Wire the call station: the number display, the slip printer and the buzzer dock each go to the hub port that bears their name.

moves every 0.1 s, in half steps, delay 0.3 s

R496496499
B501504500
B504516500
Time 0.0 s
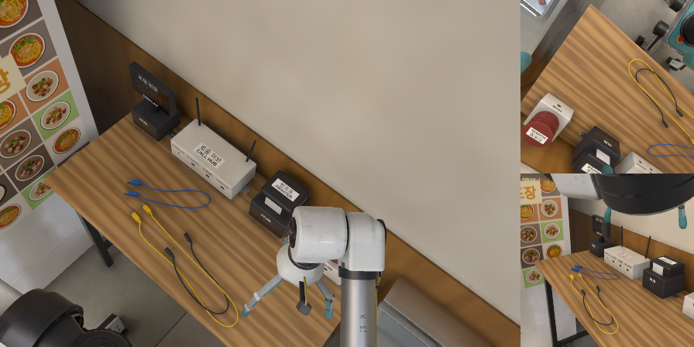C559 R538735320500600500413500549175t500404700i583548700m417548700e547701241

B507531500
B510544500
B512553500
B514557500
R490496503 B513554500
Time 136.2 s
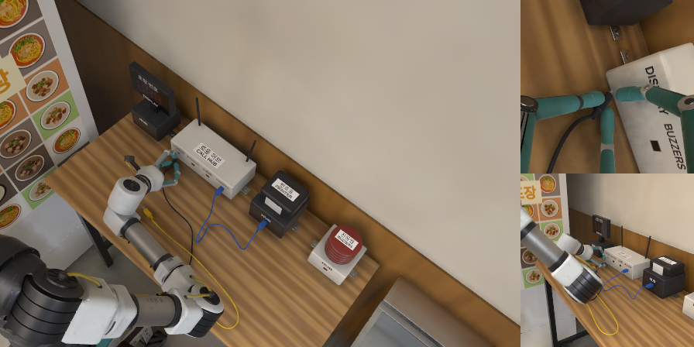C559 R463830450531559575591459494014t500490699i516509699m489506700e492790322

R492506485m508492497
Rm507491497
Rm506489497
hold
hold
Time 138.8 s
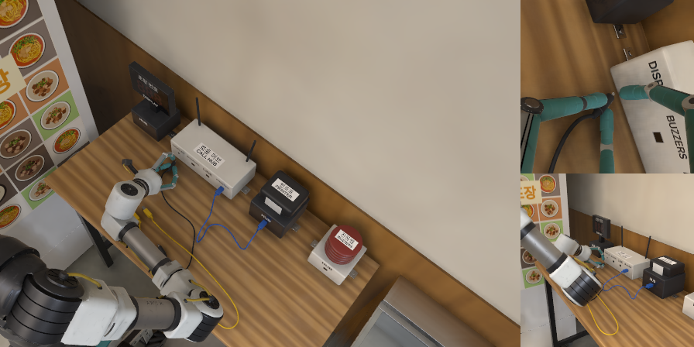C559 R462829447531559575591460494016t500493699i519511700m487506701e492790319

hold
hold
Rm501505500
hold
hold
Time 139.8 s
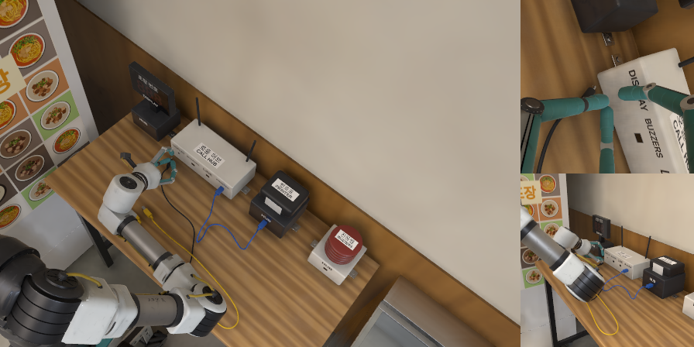C559 R461822447530562573592460496013t500491699i516509700m489506700e493788322

R480486504455488514500m499501500
R485490501466492512500
hold
hold
hold
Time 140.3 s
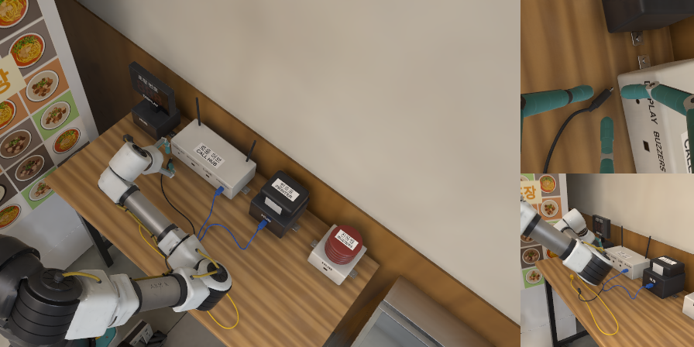C559 R457822447517584552595472514035t500476700i521512700m479512700e496780335

hold
hold
R507512504500496500500t500506500i495497500m505497500
R514524509501492498500
R518536510t500502500i499499500m501499500
R515538511502494501500t500506498i493496498m507496498
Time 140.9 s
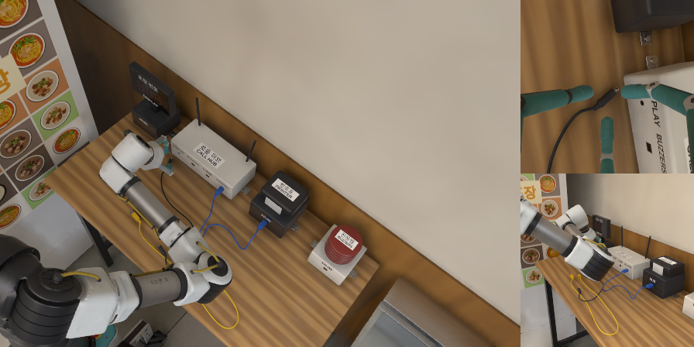C559 R457822447514587548595475517033t500477700i520511700m480512700e496778338

R509534510t500501500i499500500m501500500
R506528508
Rt500497501
Rm499500500
R497502501
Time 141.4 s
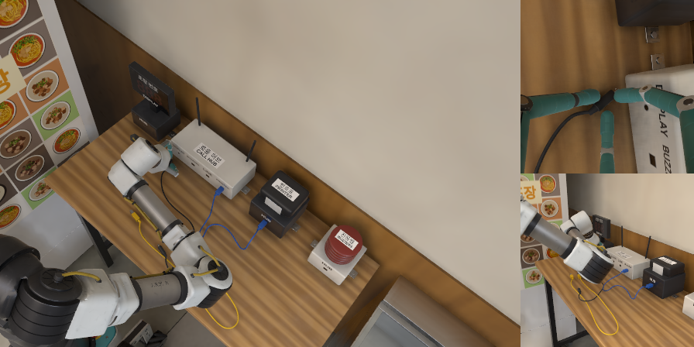C559 R460829449512587548595475520020t500483699i514508699m486508699e496779336

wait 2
R498504499t500498500
R498506499e504496499
Rt500497501
Rm498500501
hold
Rt500496501
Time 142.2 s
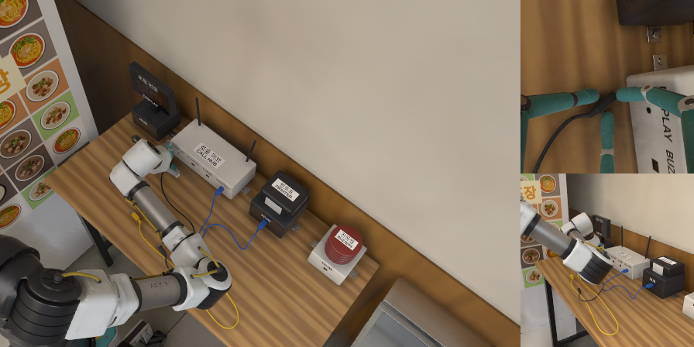C559 R460830449512586549595475520022t500483699i516509700m485509699e496780336

hold
Rm497500501
Rt500506500m504497501
R496506499
Rm503497501
Rt500499501m497500502
Rt500498502m495501502
Rm494502502
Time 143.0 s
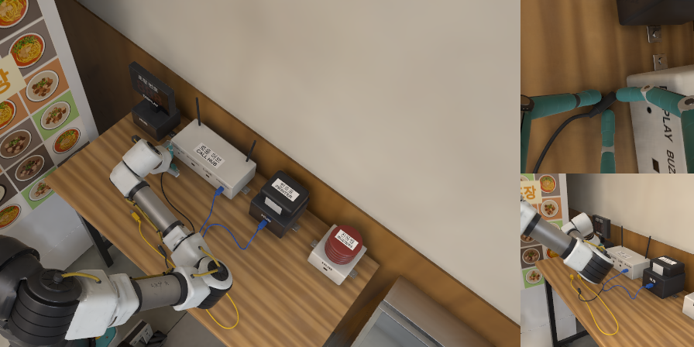C559 R460831449512586549595475520017t500487699i516509700m489508699e496779336

hold
hold
hold
hold
R498502499
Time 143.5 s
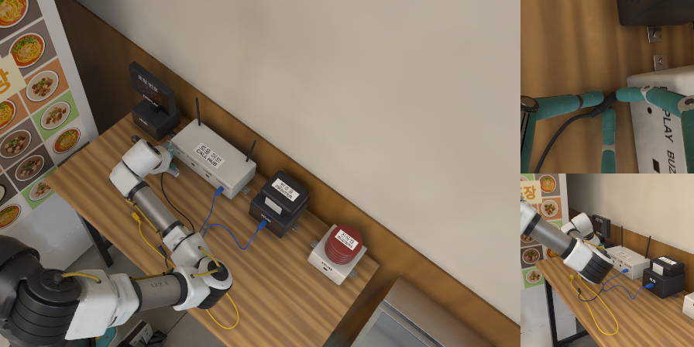C559 R460830449512586549595475520016t500488700i516509700m489509700e496779336

R498500499501500498500
R497500497510500495500
R496502492522500493500t500499501
R496504488533500490500t500502500i500499500m497501501
R494506485542500489500t500503500m499500501
R494506485544500488500t500504500m501498501
R494506487544500488500t500502500m500499501e490532423
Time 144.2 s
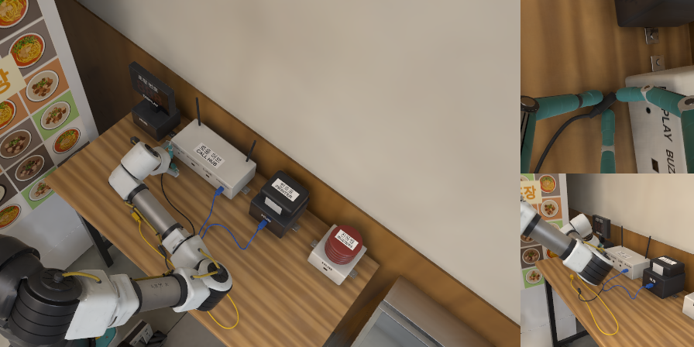C559 R460830450514582555594471518018t500487701i516509700m487509701e496782331

R493504489540500488500t500502500m500499501
R494504492533500490500t500503500m501498501
R496502494523500493500t500504500m502497500
Rm503497500
Rm504496500
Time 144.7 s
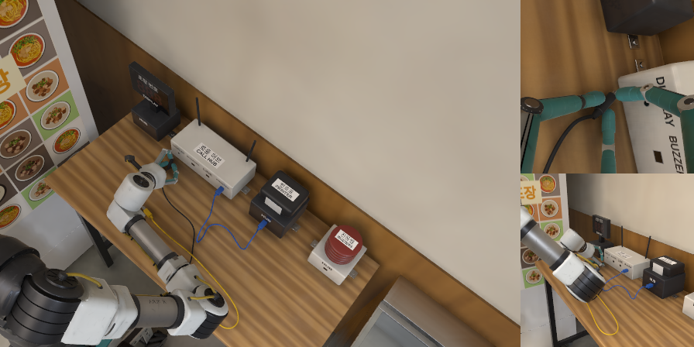C559 R460830449520564574591461509016t500490701i516508699m487509702e494788319

Rt500503500m505496500
hold
hold
R496502499t500504500
R496506499
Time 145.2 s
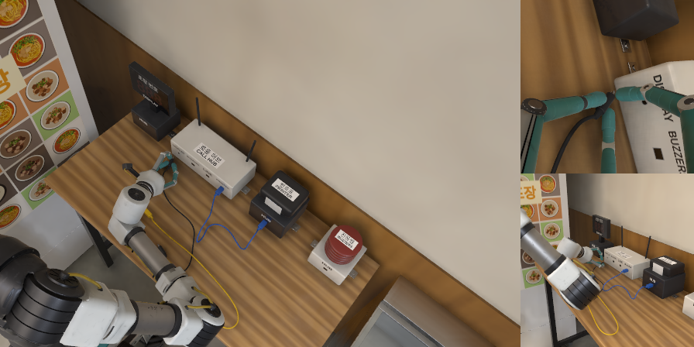C559 R460830449522556580590457505014t500492702i516508699m488509704e492790315

R496508499
R498508499
hold
hold
R500496500m502493499
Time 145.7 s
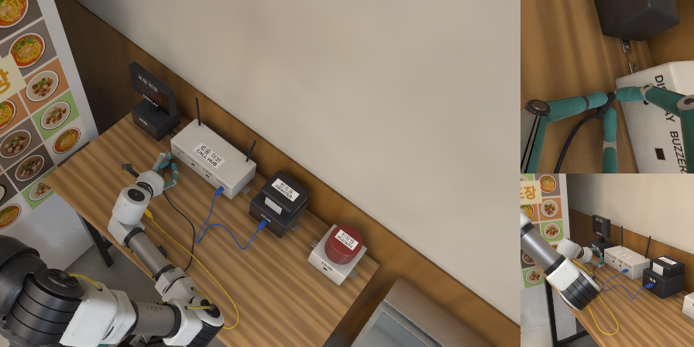C559 R460830448522555580590457505013t500493703i516508699m489511704e492790315

R500488500
R497474501m501493499
R497464501t500504499m503495499
R496456501e516484508
R498456499
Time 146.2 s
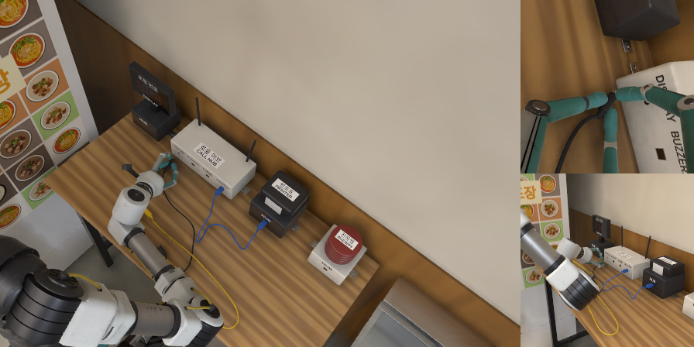C559 R460830448522555580590457505014t500493703i516508699m489511704e492790314

R499464497
R499472497
R499482497
hold
hold
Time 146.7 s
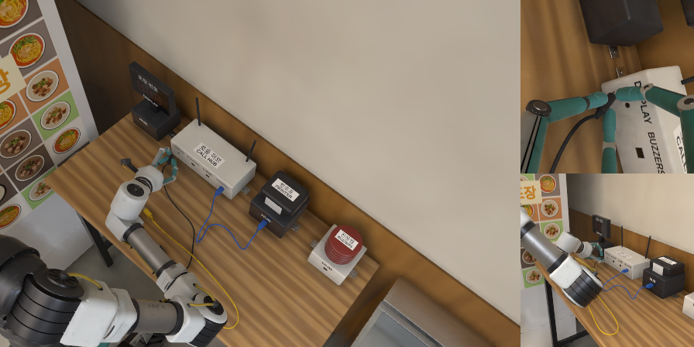C559 R460823449522555580590457505014t500494703i516508699m488510705e494788316

hold
R494496498499512497500
R491496495497526495500
R485494493496536494500
R485492493494540492500e438540557
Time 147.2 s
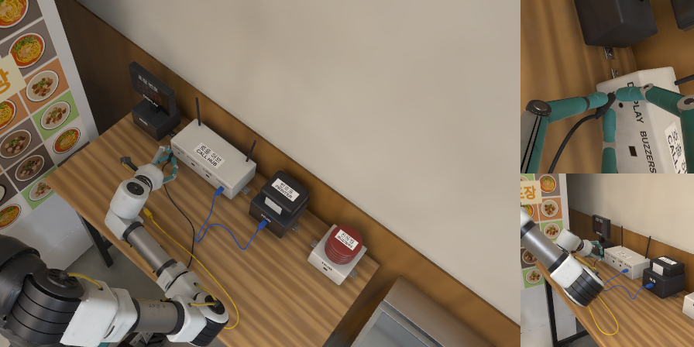C559 R460821448523556580590457504014t500494703i516508699m488510705e494788317

R487490494494542492500e435534562
R491492497494542492500e434530564
R494494498496538492500
R500496500496534492500
R503496499497524495500
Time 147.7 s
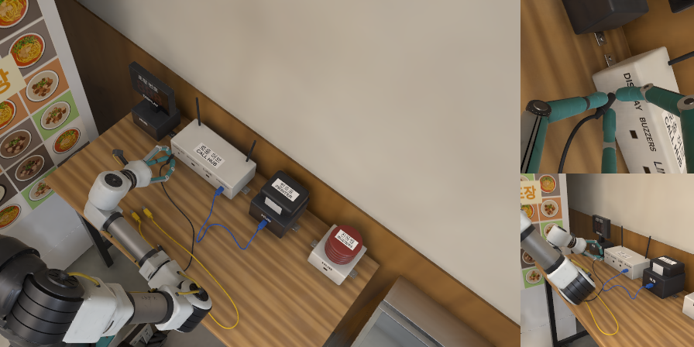C559 R460820447543557570587453484014t500494703i516508699m488510705e484795326

hold
R498498499
hold
hold
hold
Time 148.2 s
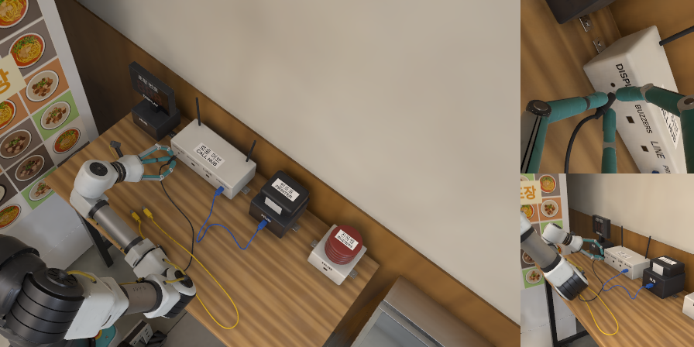C559 R461820446557556559581450469014t500494703i516508699m488510705e474799335

R497500509501500498500
R496504518501502498500
R497506520
R499506515
R504504508
R505504504
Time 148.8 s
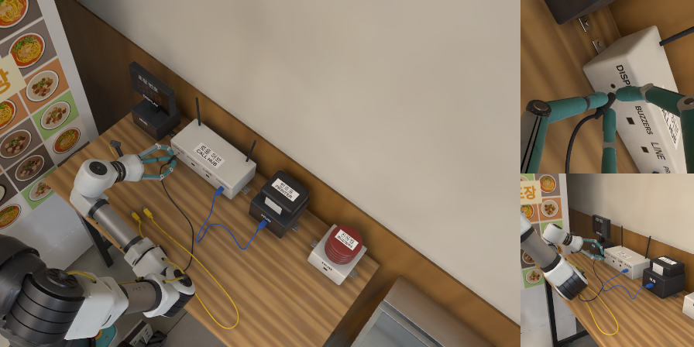C559 R461820447558556559580449469014t500494703i516508699m488510705e473799336

R505504504
hold
hold
R499498502
R499496502
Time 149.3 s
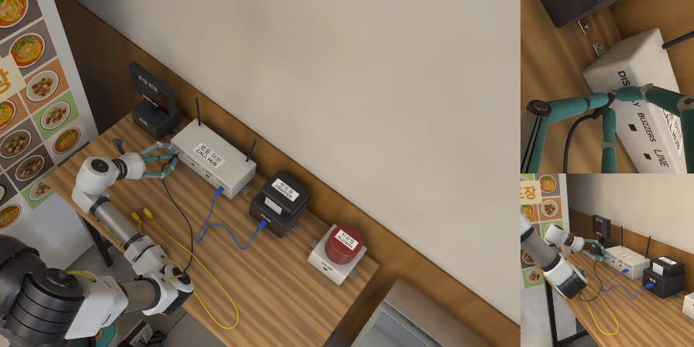C559 R462822449559556559580449468009t500497702i516508699m491506704e473799337

R501496504
R499496502
hold
hold
R492498491500496500500t500497497i490495500m503497496e513496492
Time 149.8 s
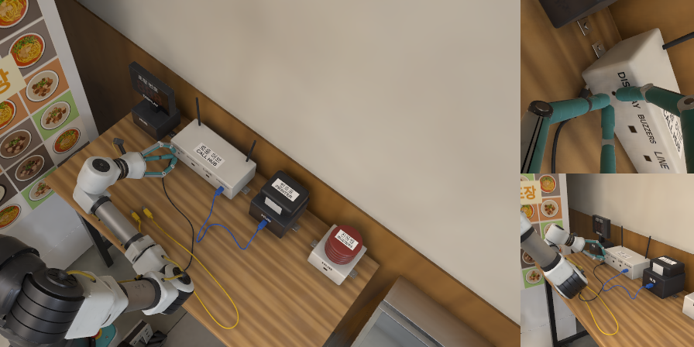C559 R462822450559556559580449468008t500497702i516508699m491506703e473799337

R488498485501490503500t500491497i495498500m498500496
R489498482502480507500t500486498i502501500m492504497
R491496482501472509500t500483500i511506500m487508499
R497496484501464511500t500488500i510506500m489506500
R497494484502462511500e570468435
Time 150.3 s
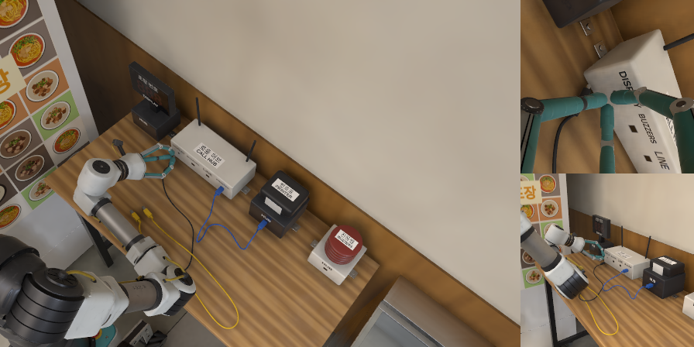C559 R461822449556556561581450471007t500491699i510506700m492505700e474798336

R497494484502462511500t500498500e573462434
R497494484502466511500
R498494489502476507500
R496496492501486504500
hold
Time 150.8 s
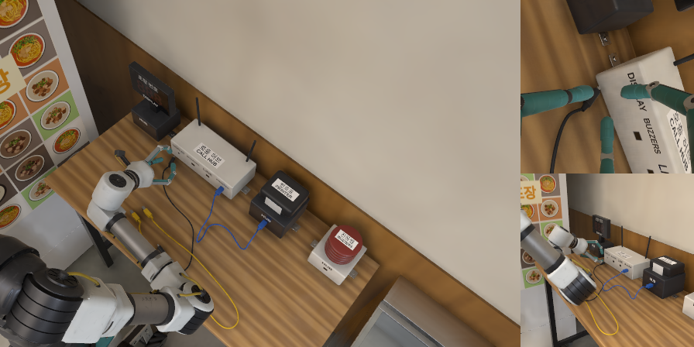C559 R459821446533559574590457493035t500476699i521512700m479512699e488792322

hold
R498498499
hold
R502504507t500504500i496497500m504498500
R509516518500502500500
R512528527t500504500i496498500m504498500
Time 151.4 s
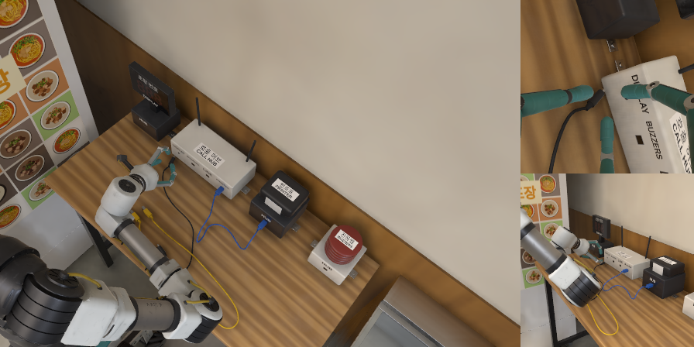C559 R459821446527559576591459499035t500476699i521512700m479512699e491791319

R512534527503502499500t500503500i496498499m504498499
R508534520503502499500t500509497i489494496m511494496
R502530511t500502499i497498499m503498499e496504501
R500522506t500498501i503502501m497502501
R499512504500500500500
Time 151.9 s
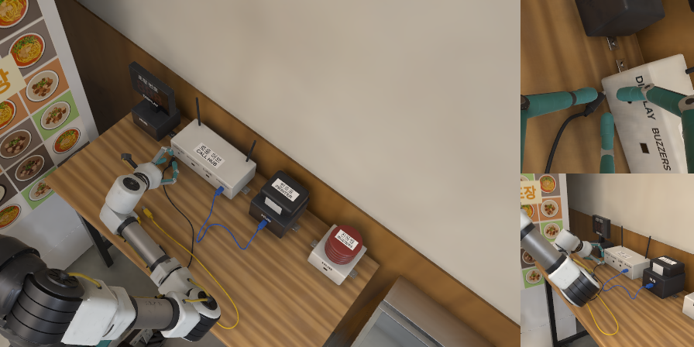C559 R461827450529559576591459497018t500483698i513507698m487508698e489792320

hold
hold
hold
Rt500508499i502501500m505497501
hold
Rt500508499m505497500
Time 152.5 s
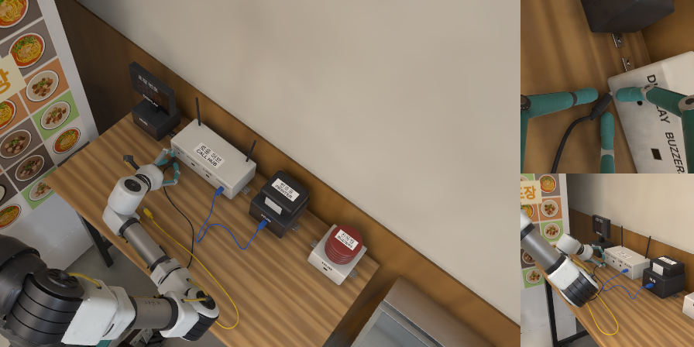C559 R462830451529558576591459497024t500481699i516509699m484509699e489792320

Rt500508499m505497500
Rm507495499
Rt500508499
Rt500508498m508492497
Rm509490496
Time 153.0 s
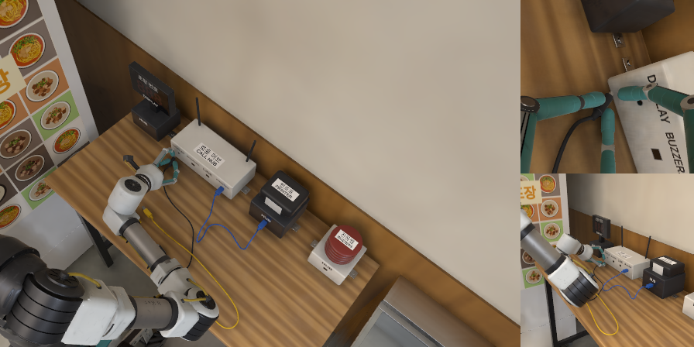C559 R462830451529558576591459497015t500492699i517510699m489508701e489792320

Rm508488496
Rm507487495
hold
hold
R497502497
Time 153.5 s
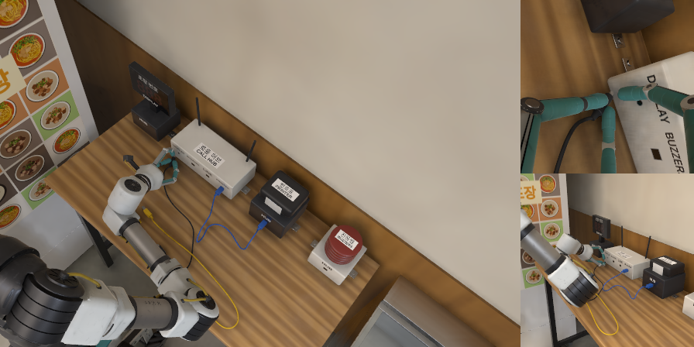C559 R461830451529558576591459497012t500494699i517510699m491507701e489792320

R497506495
R496508492
R496510492
R496510492m501497500
R497508490m501495499
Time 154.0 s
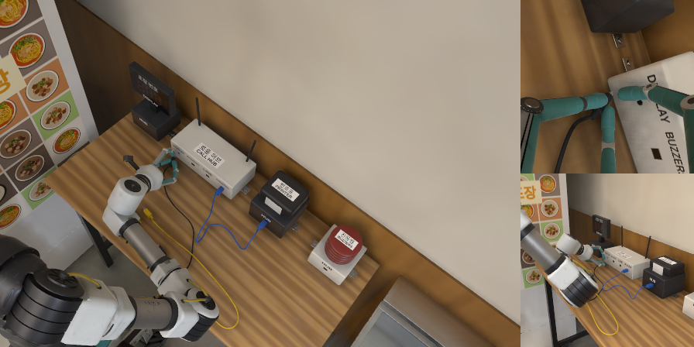C559 R461830451529558576591459497012t500494699i517510699m492506700e489792320

R497500490m501491498
R498488489m503488497
R495472490m506486496
R494458492m506486496
R496444492e516484508
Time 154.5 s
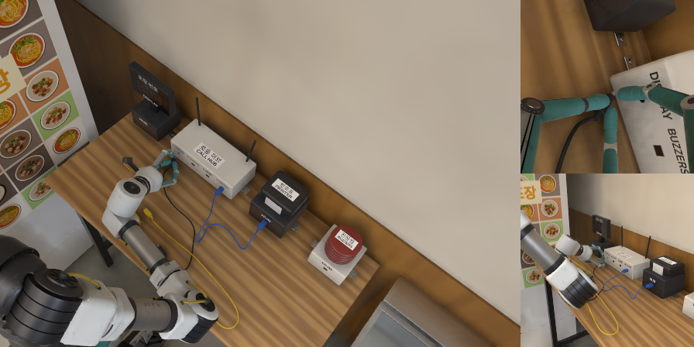C559 R461830450529558576591459497012t500496698i517510699m491509700e489793319

R497432495m501503500e520480511
R497426495e518478515
R497422497e515480518
R497428497m501500500e515482518
R499438497
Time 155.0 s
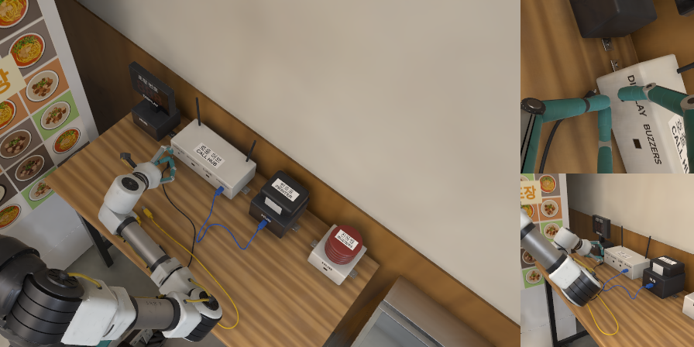C559 R461821448529558576591459497008t500498697i517510699m492503699e491791320

R499460497
R498478499
hold
hold
hold
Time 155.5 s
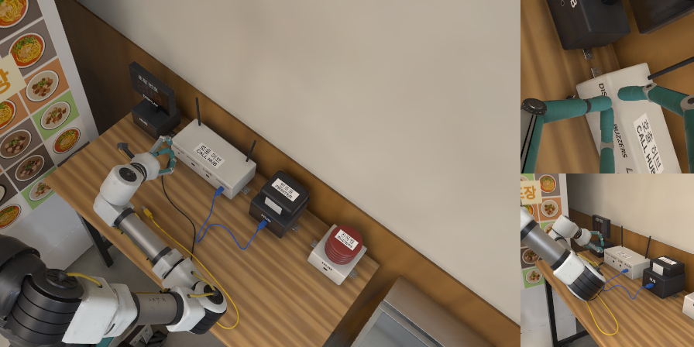C559 R461808447529559576591459497008t500499697i517510699m491505700e494788323

R492508497489498502500t500487502i494497500m497502499
R487518496477496507500t500482502i499500500m492505499
R481526494467494510500t500480502i505503500m488507500
R480530495465492511500
R484534497465492511500e504480537
R489536502465494511500e506476540
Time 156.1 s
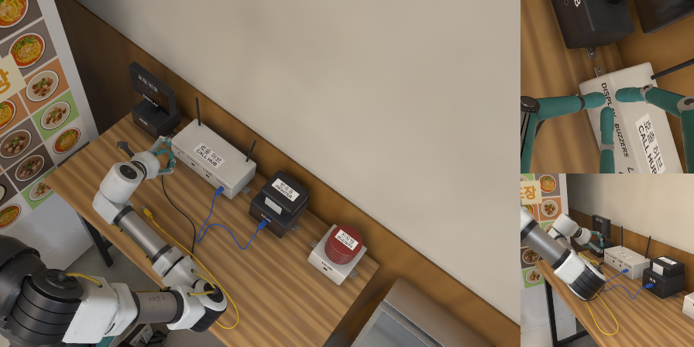C559 R460810447526565572592461501020t500484699i515509699m486508699e493787327

R495536509465494511500t500499500e502476543
R498532512467494510500
R501522509477494507500
hold
hold
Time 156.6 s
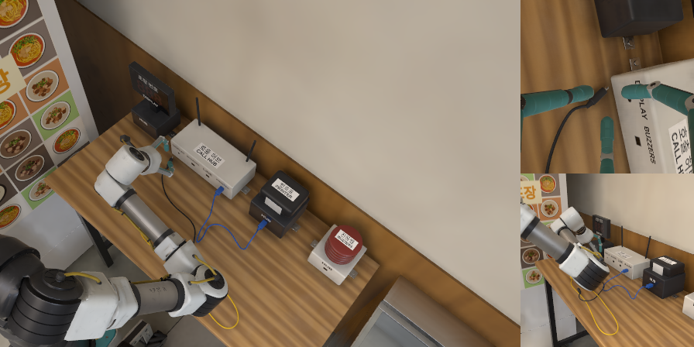C559 R457819446517582554595471514036t500476700i521513699m479512699e493783335

hold
hold
R503514503504502499500t500503500i498499500m502499500
R511530506509502499500t500505500i496498500m504498500
R512540508511502498500t500505500
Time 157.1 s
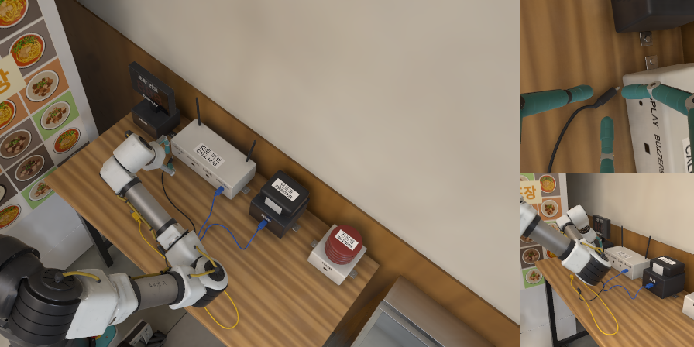C559 R457822447514587548595474518036t500475700i521513699m479512699e493782337

R511538510t500503500i497498500m503498500
R505532510507500498500t500505498i495496498m506496498
R502526507t500501500i499499500m501499500
R499518502i500500501
Rt500498501
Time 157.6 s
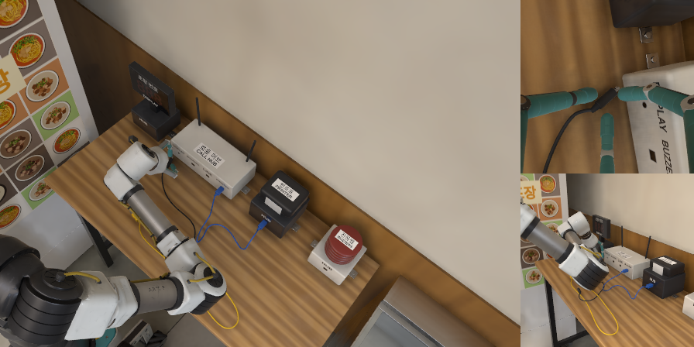C559 R460828449515584552595473516025t500481700i517510699m484509699e493784334

R498504499
Rt500497501m498501501
hold
Rt500496501
Rt500507500i501501500m504497501
hold
Rt500505500m503497501
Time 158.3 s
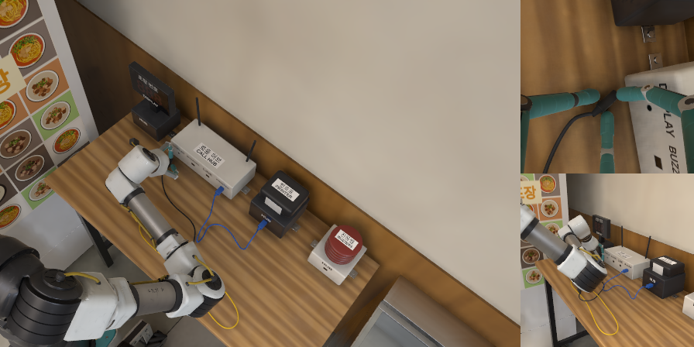C559 R460830449515583554595472516022t500484699i516509700m485509699e492786332

Rt500499501m497499502
Rt500500501m496500502
Rm495500502
Rm495501502
Rt500500501m494501502
Rm493502502
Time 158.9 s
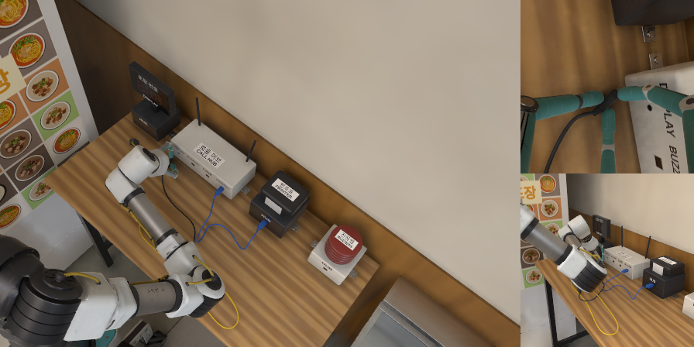C559 R460830449516583554595472516017t500488700i517510700m489508700e492786332

Rt500499501
Rt500499501m493503502
Rt500498502m492503502
hold
hold
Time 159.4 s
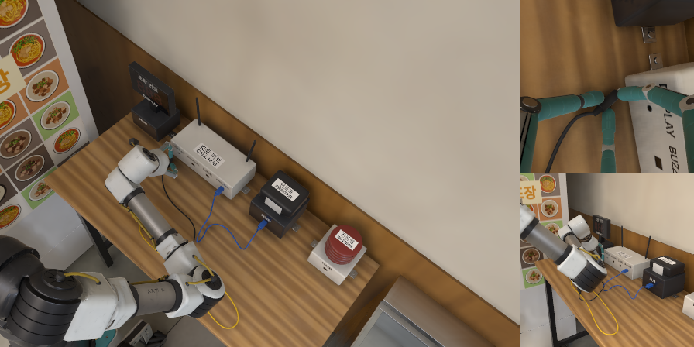C559 R460830449515583554595472516017t500489701i517510700m488508701e492786332

hold
hold
R500504500
R500502500501500498500
R499504497508500496500
R497504495519500494500t500499501e505510466
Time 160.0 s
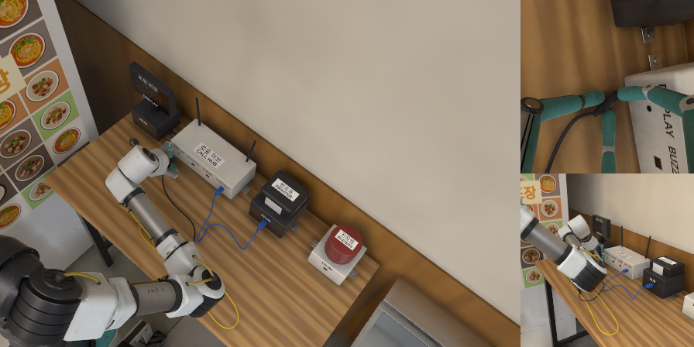C559 R460830449515583554595472516018t500489702i517510700m487510701e492786332

R496506492526500492500t500502500
R496506492530500491500t500503500m496502502
R496504492532500492500t500504500
R496504492532500492500m495501501
R497504490530500491500t500501500
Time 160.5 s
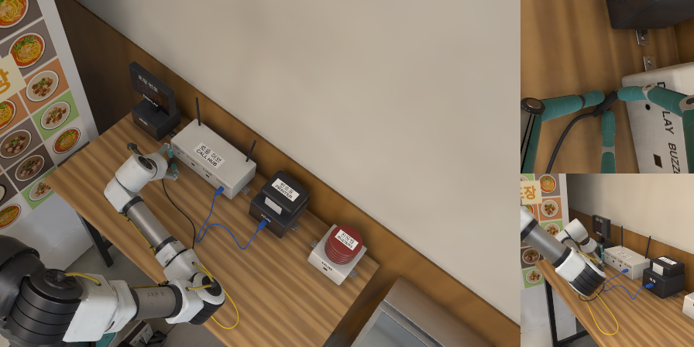C559 R460830449518576562594468513019t500490702i517510700m486510701e492787329

R497504490526500492500
R496502492519500494500
Rm497500501
Rm498499501
R498500499m500499501
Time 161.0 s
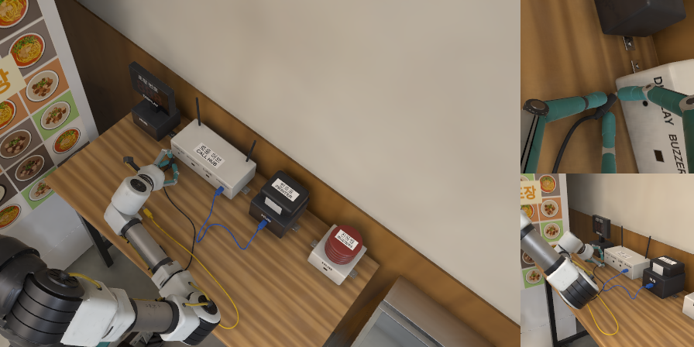C559 R460830449522561576592460505018t500493702i517510700m484511702e490792318

Rm502499501
Rm502498501
Rm502498501
R498498499t500501500m502498501
R498494499t500503500
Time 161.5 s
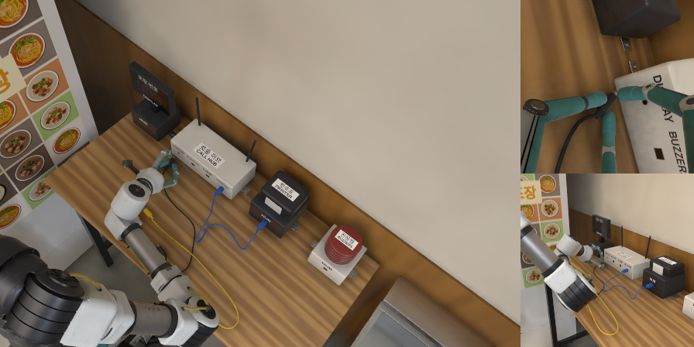C559 R460830449523558578591459504017t500493702i517510700m485511703e489793315

R498490499t500504500m502498501e508492503
R497482501e509490503
R496476501t500503500m504497500e509490503
R496472501t500503500m505497500e509492505
R496470501e509492505
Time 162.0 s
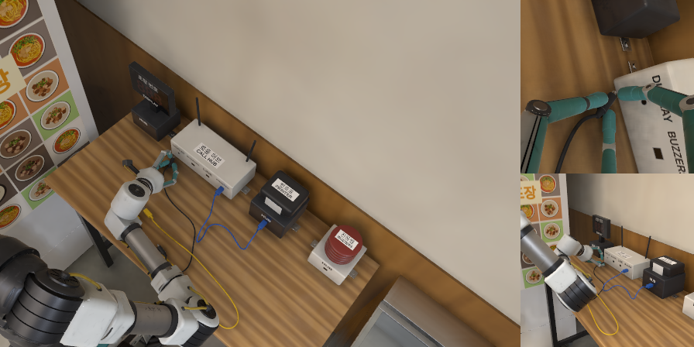C559 R460829449523559578591459504016t500495703i517510700m486511705e490793316

R497476501t500503500m505496499
Rt500503500
hold
hold
hold
